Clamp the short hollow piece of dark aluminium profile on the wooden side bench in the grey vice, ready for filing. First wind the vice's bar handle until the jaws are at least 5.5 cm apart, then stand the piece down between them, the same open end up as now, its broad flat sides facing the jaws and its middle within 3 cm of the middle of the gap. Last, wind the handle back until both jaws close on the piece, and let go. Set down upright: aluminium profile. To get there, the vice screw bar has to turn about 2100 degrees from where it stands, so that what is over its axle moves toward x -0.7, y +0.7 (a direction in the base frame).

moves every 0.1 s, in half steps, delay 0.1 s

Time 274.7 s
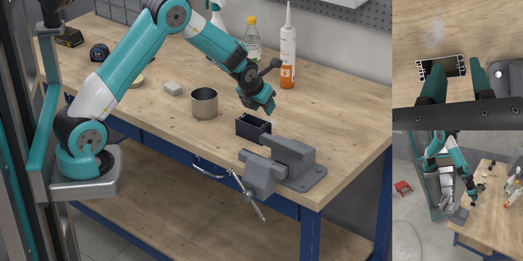C534 R535756656533587537575500434036e474655608

hold
hold
R501524498
R504548498500502500500
R503558500
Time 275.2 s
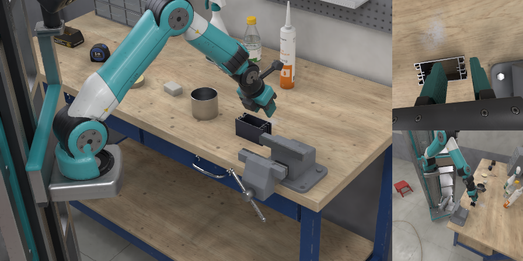C534 R536760656533587537575500433036e475657610

R500552500
R498544499
R500530500
R500516500
R500506500
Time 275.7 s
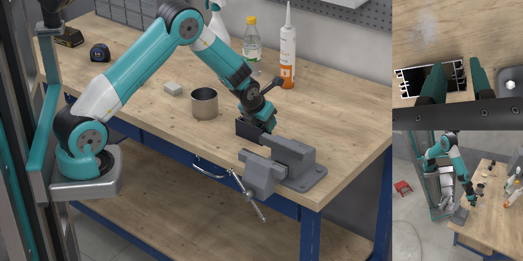C534 R536771656533587536574500433036e481665613

hold
R500500500500500500464
hold
hold
hold
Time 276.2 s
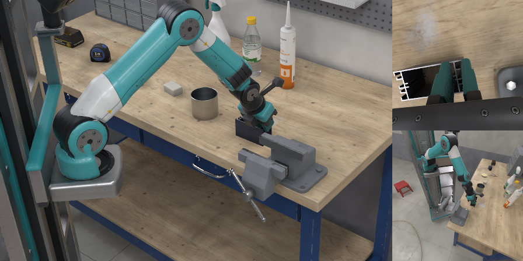C534 R536771656533587536574500433015e481665613

hold
hold
R500474497
R500444493
R503412482
R508404471
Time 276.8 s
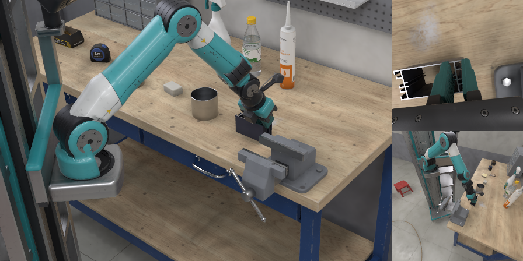C534 R536766656533587536574500433015e479661611

R511400452
R513414436
R514426420
R518442410
R518456400
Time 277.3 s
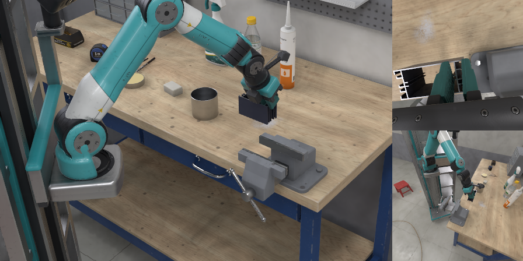C534 R539743642533587536574500433015e470647598

R515468398
R515480391
R513490390
R512500389
R507506395
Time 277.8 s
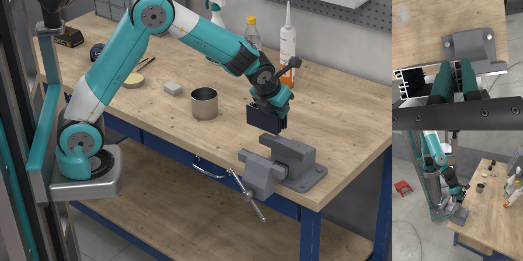C534 R543735614533587537574500433015e468643582

R502512409
R499512428
R499508463
hold
hold
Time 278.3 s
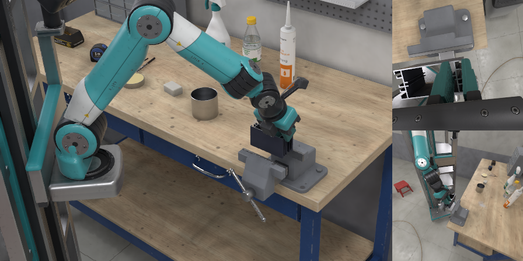C534 R543737593533587537574500433015e469643572

hold
R499510502
R499524502
R500544503
R500556503
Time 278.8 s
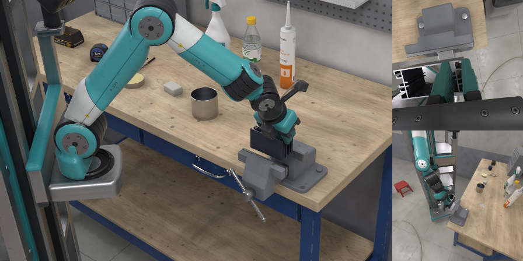C534 R543740593533587536574500433015e470644572

R500560500
R498552499
R498538499
R500526500
R500518500
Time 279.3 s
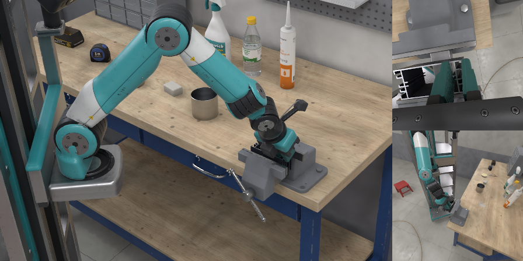C534 R543753593533587537574500433015e478651572

R500510500
R500504500
R500502500
hold
hold
R500502500500500500515
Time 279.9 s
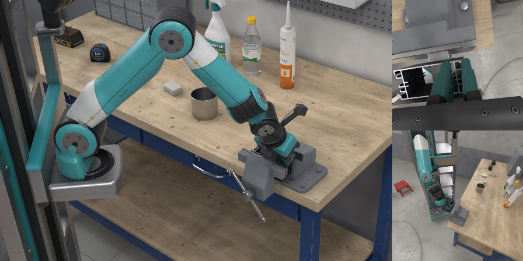C534 R543756593533587537574500433015e480652571

R500502500500500500513
hold
hold
R500494500
R500482500
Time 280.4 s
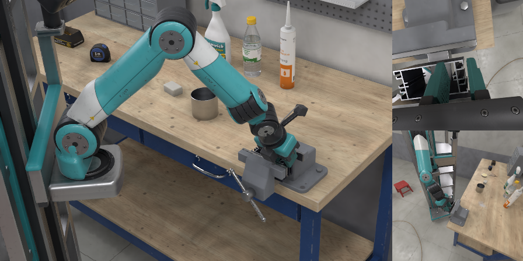C534 R543756593533587537574500433028e480652571

R500470500
R500460500
R492454497502496494497
R479448488504488483500
R465452480508482474497
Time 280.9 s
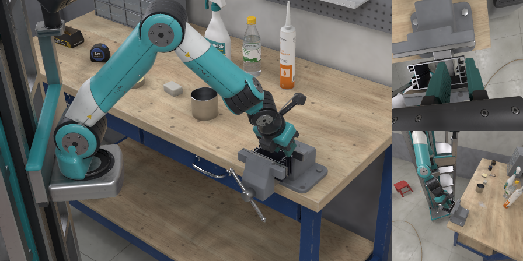C534 R542747593535585538576498435025e475648571

R458464476511482471500
R452476471511482471497
R448486469509480472500
R448496469509480472496
R447502468509480472500
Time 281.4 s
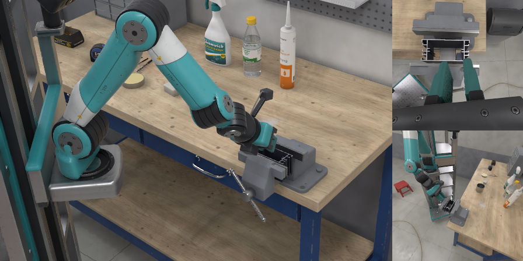C534 R530739586548571552583482448015e465642562

R445508467509482472497
R447514471509482472500
R452522471511480471500
R453526470511480471500
R455532471511480471496
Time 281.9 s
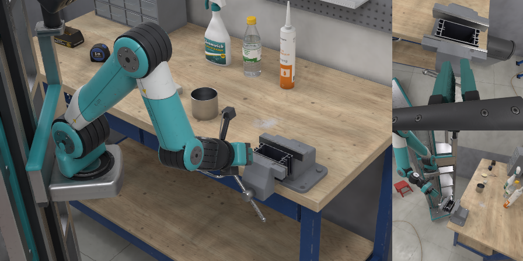C534 R516742577554552566584464460012e465648544

R458536476509480472500
R469544478509480472500
R480552484509482472500
R496556492509482472494
R512556504511480471500
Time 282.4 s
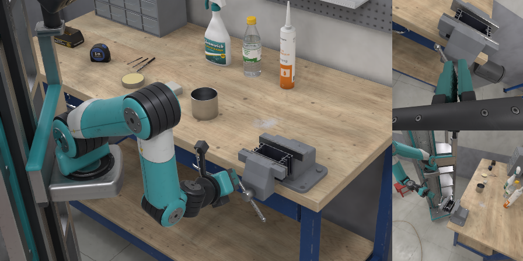C534 R508754571553531579578446469000e469669521

R530544513508484479500
R542522524504492491500
R554512520
R569518506
R566538492500502500500
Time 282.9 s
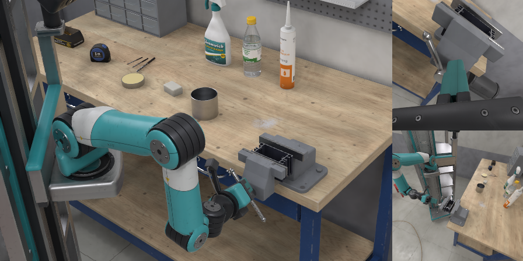C534 R518762575548521585573437474000e479687520

R556564483
R534564482
R517536490
hold
hold
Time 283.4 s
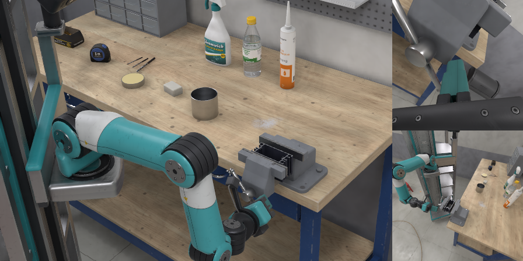C534 R529773572548520585573437474000e485701521

hold
R496528502
R493552507
R488554511
R485536514
R473534525
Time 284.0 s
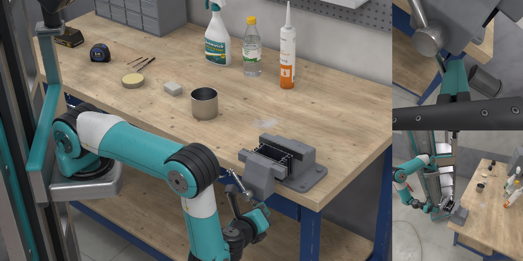C534 R527781573549521585573437473000e486708521

R455540540
R433524561
R422498570
R431452564
R452418547
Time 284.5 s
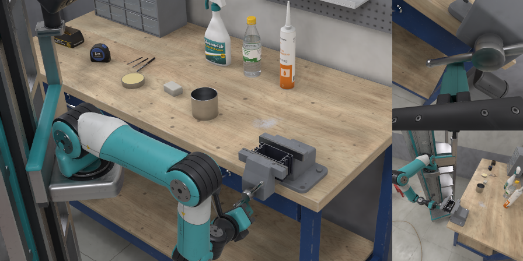C534 R515786584550520584573437472000e487713521

R482398522
R517396490
R550420459
R573454441
R586492428
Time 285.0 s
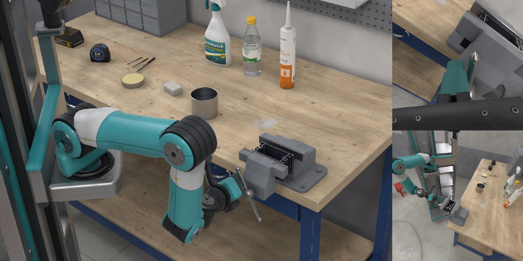C534 R513765586547522585575439474000e485691524

R584534432
R551582458
R523606482
R483606515
R451580542
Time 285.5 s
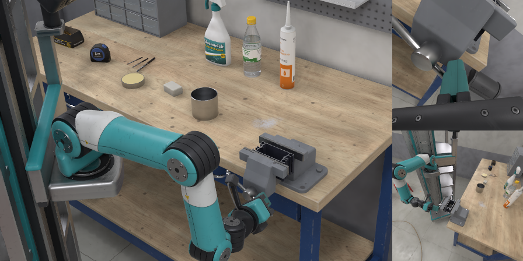C534 R528777575548520585573438473000e487704522

R429544563
R416514575
R427456566
R452418545
R482398519
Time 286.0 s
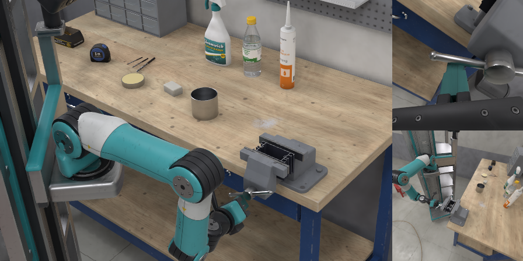C534 R513783588549521584573437473000e488710523

R518398491
R552420461
R573454441
R586492428
R584534432
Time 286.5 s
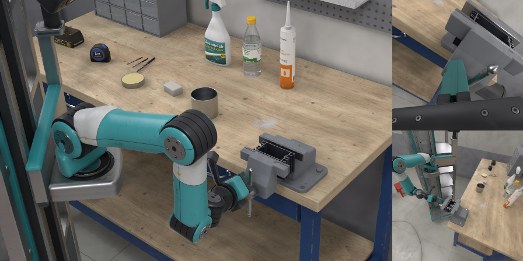C534 R518764585547522586575439474000e485689526

R551582458
R524606480
R484602513
R451584542
R429544563
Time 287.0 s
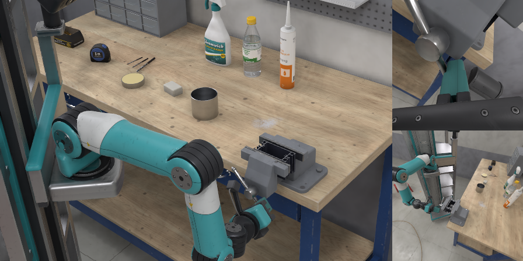C534 R528781577548520585573437473000e488708523

R417514574
R428458565
R450420548
R482398522
R518398491
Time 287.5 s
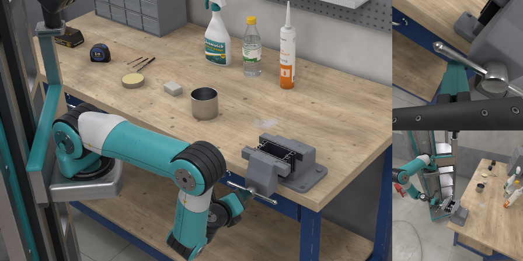C534 R512778591549521584573438473000e489706525

R552420461
R573452441
R586492428
R584536432
R552582456
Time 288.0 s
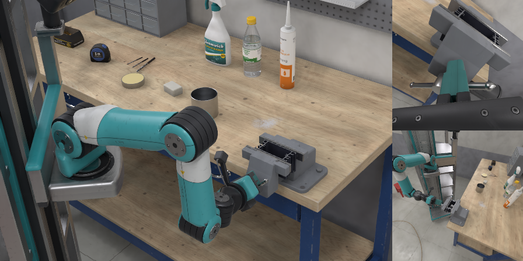C534 R524763582547521586574438474000e486689527

R525604478
R485602514
R453586543
R429548563
R416518575
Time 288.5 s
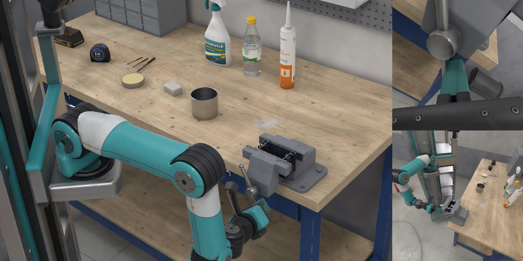C534 R527783580550518585572437472000e489711524

R427460566
R450422548
R475408526
R503412502
R520434485
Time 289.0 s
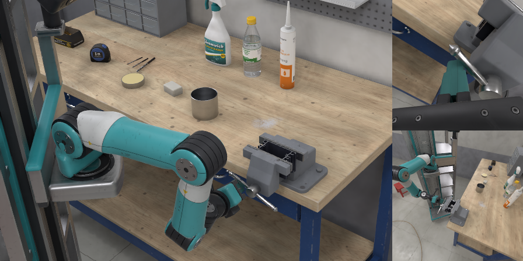C534 R512773593549521584573437473000e490701527

R526454479
R528468478
R525476481
R516490487
hold
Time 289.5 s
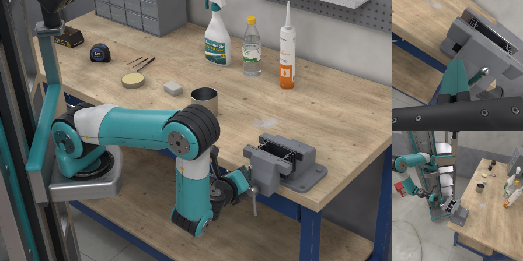C534 R517762589548522585574438474000e487688529

hold
R496500502
R483506503
R469510488
R462502467498500499530
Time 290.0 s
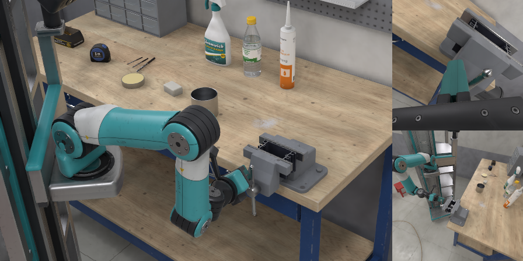C534 R516763589548521585573438474000e487689528

R455478452
R451454444500500500540
R455432449500500500540
R464428460500500500534
R480452479
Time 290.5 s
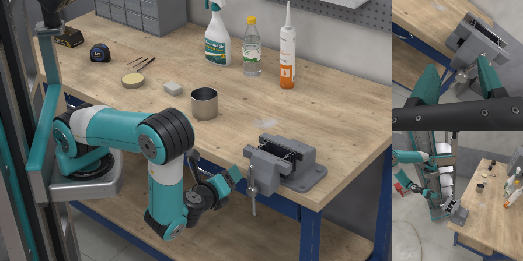C534 R505755578549521585573437473066e473680517

R493480493
R502498501
hold
hold
hold
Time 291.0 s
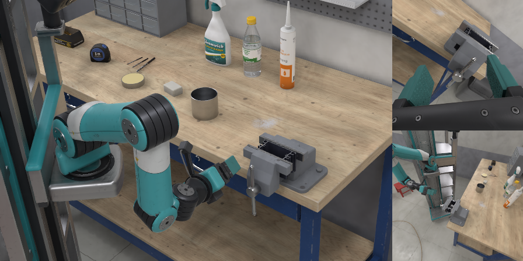C534 R502749575549521585573437473079e468674517

hold
hold
hold
hold
hold
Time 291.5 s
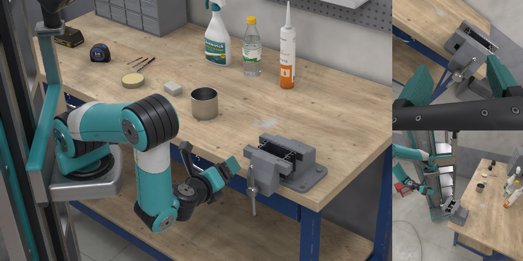C534 R502749575549521585573437473079e468674517

hold
hold
hold
hold
hold
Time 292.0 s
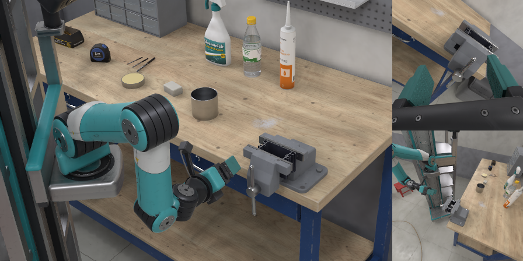C534 R502749575549521585573437473079e468674517

done
